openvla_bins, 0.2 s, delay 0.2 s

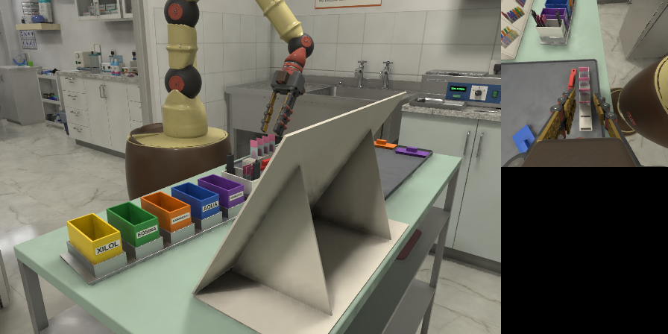R 66 -124 1131, -34 93 -16, -80 -19 57, 38. Base. Camera 1226, 0 -95 -32

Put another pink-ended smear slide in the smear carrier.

129 131 129 128 128 128 74 128 128 128
